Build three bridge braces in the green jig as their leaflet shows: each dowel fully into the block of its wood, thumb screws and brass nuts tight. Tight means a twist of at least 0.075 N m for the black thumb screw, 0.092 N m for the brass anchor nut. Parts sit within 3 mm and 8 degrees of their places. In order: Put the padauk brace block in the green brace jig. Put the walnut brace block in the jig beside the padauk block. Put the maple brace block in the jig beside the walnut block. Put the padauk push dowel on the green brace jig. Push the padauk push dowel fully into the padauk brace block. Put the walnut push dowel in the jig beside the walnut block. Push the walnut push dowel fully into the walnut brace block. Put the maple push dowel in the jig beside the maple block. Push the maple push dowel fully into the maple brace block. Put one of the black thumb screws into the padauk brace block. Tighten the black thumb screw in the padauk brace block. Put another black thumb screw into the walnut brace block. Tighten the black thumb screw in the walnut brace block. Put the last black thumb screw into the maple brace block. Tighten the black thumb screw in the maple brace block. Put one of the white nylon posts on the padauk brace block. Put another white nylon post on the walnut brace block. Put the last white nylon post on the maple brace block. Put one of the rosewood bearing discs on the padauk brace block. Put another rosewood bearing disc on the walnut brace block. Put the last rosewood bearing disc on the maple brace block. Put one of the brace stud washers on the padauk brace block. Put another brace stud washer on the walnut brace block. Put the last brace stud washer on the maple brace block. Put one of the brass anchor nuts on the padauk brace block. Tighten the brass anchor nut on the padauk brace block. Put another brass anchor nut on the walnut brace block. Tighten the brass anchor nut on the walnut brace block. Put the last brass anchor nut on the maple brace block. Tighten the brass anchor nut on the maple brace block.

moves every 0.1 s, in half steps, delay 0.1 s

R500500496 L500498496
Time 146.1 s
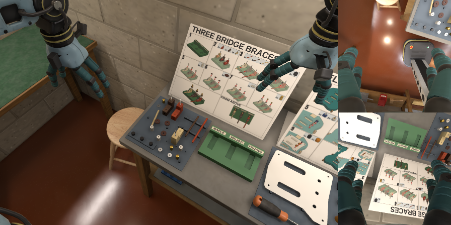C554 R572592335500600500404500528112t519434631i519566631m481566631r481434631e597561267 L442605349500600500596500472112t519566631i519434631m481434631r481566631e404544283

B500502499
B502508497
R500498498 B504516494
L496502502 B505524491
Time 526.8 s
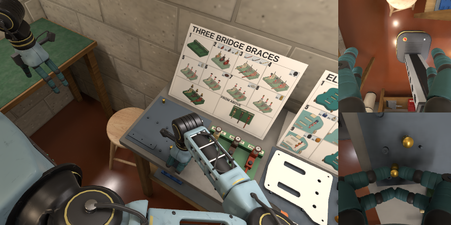C554 R514676325500600499561500580007t519488609i519512609m481506608r481494608e538601256 L401628376500600500585500447112t519566631i519434631m481434631r481566631e332544361

R498494498
R500488498502500502500
R502474500502498502500
R508462500502490500500
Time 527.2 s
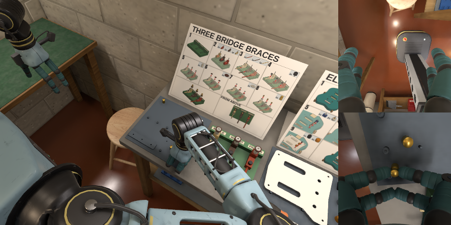C554 R514675325500600500560500580007t519489609i519512609m481506607r481494608e538600255 L401628376500600500585500447112t519566631i519434631m481434631r481566631e332544361

R528444504500464500500
R547432508500436500500
R564432511500412500500
R572438513500398500500
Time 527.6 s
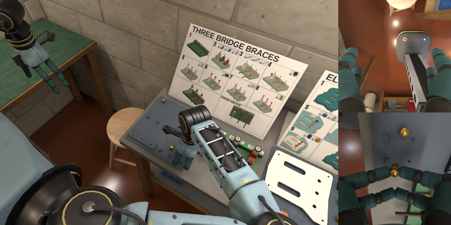C554 R519666326500600500541500591007t519489609i519512609m481506607r481494608e539597253 L401628376500600500585500447112t519566631i519434631m481434631r481566631e332544361

R575448515500392500500
R573456515500390500500
R571462515500390498500e504480507
R567464514500390498500
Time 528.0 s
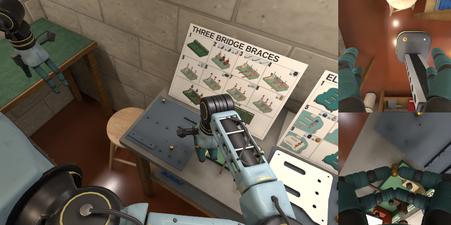C554 R531658328499600500482500598007t519489609i519512609m481506607r481494608e539594252 L401628376500600500585500447112t519566631i519434631m481434631r481566631e332544361

R564468513500390498500
R562470511500390498500
R560474512502390498500
R559476508502390500500
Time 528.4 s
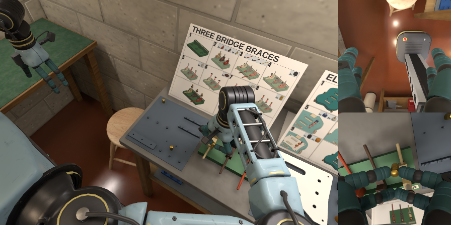C554 R542653331499600500428500569007t519489609i519512609m481506607r481494608e540592254 L401628376500600500585500447112t519566631i519434631m481434631r481566631e332544360

R557476506500390500500
R556478504500390498500
R555480500500390498500
R554482496502390498500
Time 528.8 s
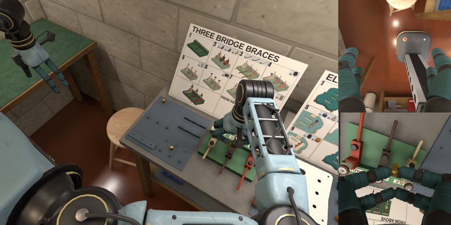C554 R552649332499600500401499514007t519489609i519512609m481506607r481494608e540591256 L401628376500600500585500447112t519566631i519434631m481434631r481566631e332544360

R554484494502390500500e502488508
R554486492502390498500
R555490490502392498500
R555494488502396498500
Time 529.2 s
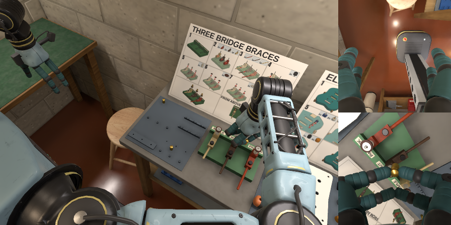C554 R561647331499600500411499454007t519489609i519512609m481506607r481494608e540590257 L401628376500600500585500447112t519566631i519434631m481434631r481566631e332544360

R550500487500408498500
R543504489500422498500
R529510492500444498500
R517514494500464500500
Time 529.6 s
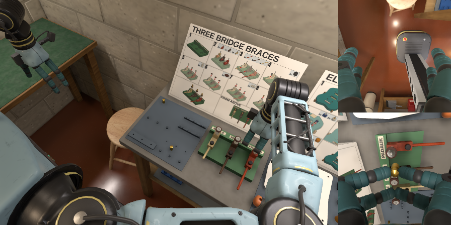C554 R569647329500600500445500416007t519489609i519512609m481506607r481494608e540590258 L401628376500600500585500447112t519566631i519434631m481434631r481566631e332544360

hold
R502506498
hold
R498500498502498498500
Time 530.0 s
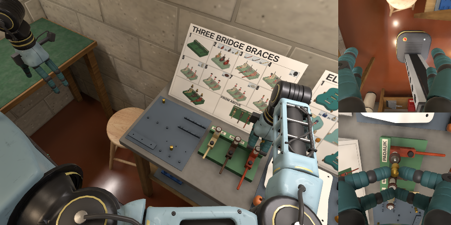C554 R571649329499600500455499411007t519489609i519512609m481506607r481494608e540590259 L401628376500600500585500447112t519566631i519434631m481434631r481566631e332544360

R498498498
hold
R500498498500500500500
hold
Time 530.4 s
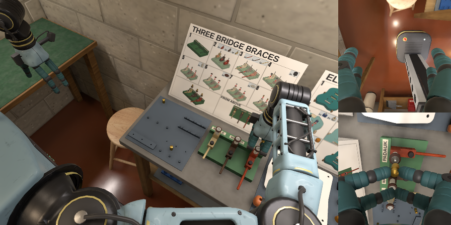C554 R571649329500600500456500410007t519489609i519512609m481506607r481494608e540590258 L401628376500600500585500447112t519566631i519434631m481434631r481566631e332544360

R498498498
R498500498
R498504498
R498508498500502502500
R498510498
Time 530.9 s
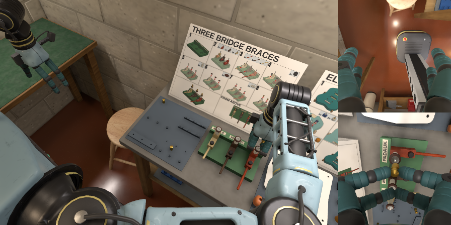C554 R571649329500600500456500410007t519489609i519512609m481506607r481494608e540590259 L401628376500600500585500447112t519566631i519434631m481434631r481566631e332544360

R498512498
R498512498500500500500
R498512498
R498512498
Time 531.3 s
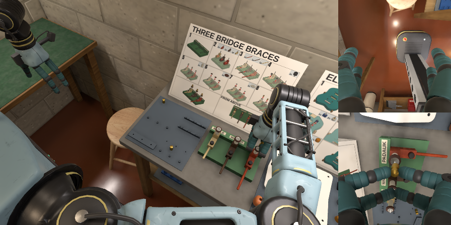C554 R571652329499600500455500411007t519489609i519512609m481506607r481494608e540591259 L401628376500600500585500447112t519566631i519434631m481434631r481566631e332544360

R498510498
R498510498
R498510498
R500510498
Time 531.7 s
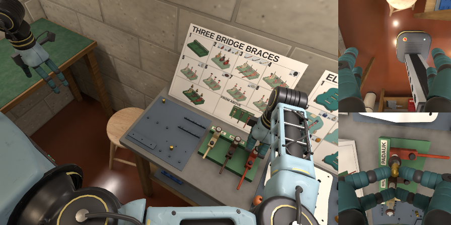C554 R571654329499600500455500411007t519489609i519512609m481506607r481494608e540592259 L401628376500600500585500447112t519566631i519434631m481434631r481566631e332544360

R500510498
R498508498
R498506498
R498504498
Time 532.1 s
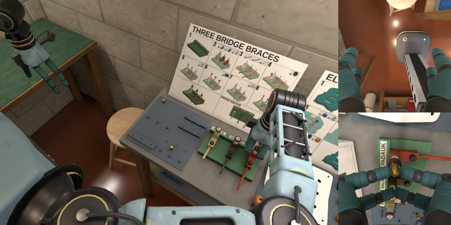C554 R571655329499600500455500411007t519489609i519512609m481506607r481494608e540592259 L401628376500600500585500447112t519566631i519434631m481434631r481566631e332544360

hold
hold
hold
hold
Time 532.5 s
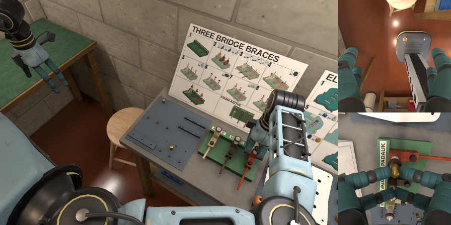C554 R571656329499600500455500411007t519489609i519512609m481506607r481494608e540592259 L401628376500600500585500447112t519566631i519434631m481434631r481566631e332544360

R500500500500512500500
R501502504500528500500
R506502507500564500500
R510502510500600500500e500496518
R515502511500626500500
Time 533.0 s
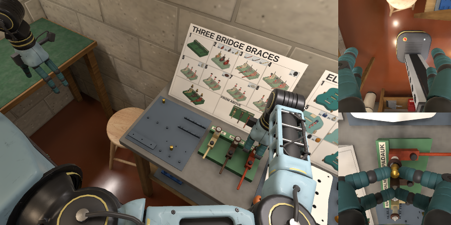C554 R571656329499600500443500418006t519489609i519512608m481506607r481494608e540593260 L401628376500600500585500447112t519566631i519434631m481434631r481566631e332544360

R519500510500640500500
R522500506500644500500
R523500501500644500500
R522502495500644500500
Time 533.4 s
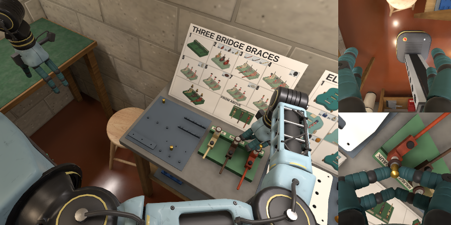C554 R574656331499600500402499478006t519489608i519512608m481506607r481494608e540592263 L401628376500600500585500447112t519566631i519434631m481434631r481566631e332544361

R521500491500644500500
R518500488500644500500e500498502
R517500484500644500500
R512500481500644500500
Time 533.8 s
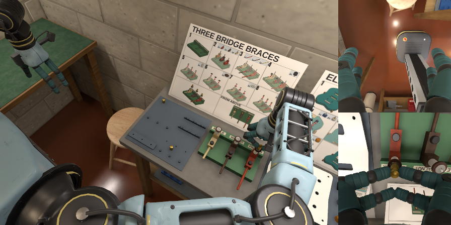C554 R578656330500600500417499556006t519489608i519512608m481506607r481494608e540593264 L401628376500600500585500447112t519566631i519434631m481434631r481566631e332544360

R509500477500644500500
R505500476500644500500
R501500475500644500500
R495500477500644500500e502494479
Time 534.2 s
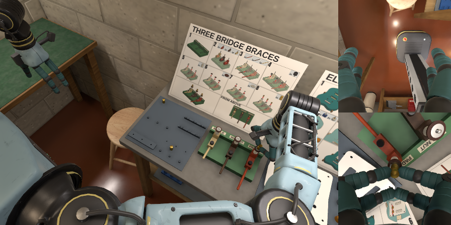C554 R579656327500600500484500599006t519489608i519512608m481506607r481494608e540593262 L401628376500600500585500447112t519566631i519434631m481434631r481566631e332544360

R491500477500644500500
R485500479500644500500
R482502481500644500500
R479500486500644500500
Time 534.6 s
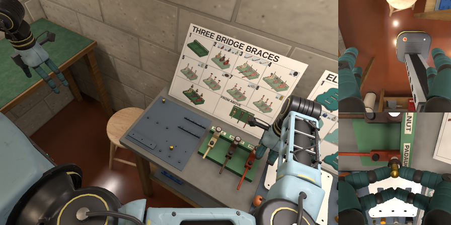C554 R579656324500600500561500579006t519489608i519512608m481506607r481494608e540592258 L401628376500600500585500447112t519566631i519434631m481434631r481566631e332544360

R477500491500644500500
R476500495500644500500
R477500499500644500500e501496496
R476500503500644500500
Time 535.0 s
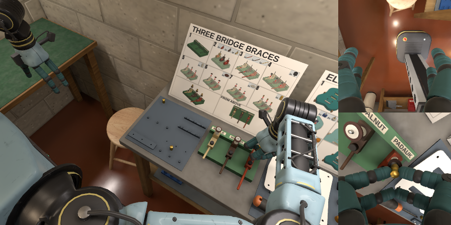C554 R575656322501600500600499510006t519489609i519512608m481506607r481494608e540593254 L401628376500600500585500447112t519566631i519434631m481434631r481566631e332544360

R477500509500644500500
R480500512500644502500
R483500516500642502500
R487500517500632500500
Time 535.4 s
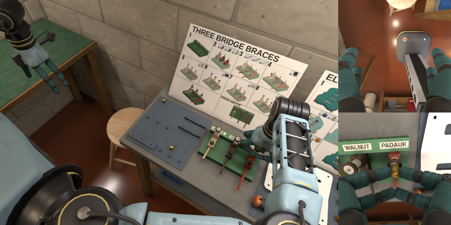C554 R572656323501600500575500434006t519489609i519512608m481506607r481494608e540593254 L401628376500600500585500447112t519566631i519434631m481434631r481566631e332544360

R491500516500618500500
R494500511500592500500
R496500509500564500500
R497500505500536500500
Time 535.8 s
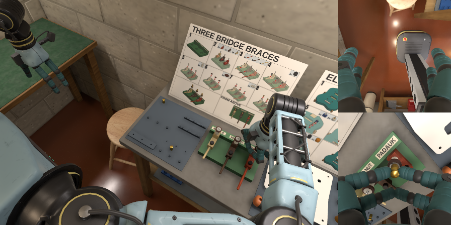C554 R570656326500600500517500401007t519489609i519512608m481506607r481494608e540594256 L401628376500600500585500447112t519566631i519434631m481434631r481566631e332544360

hold
hold
R500500498
hold
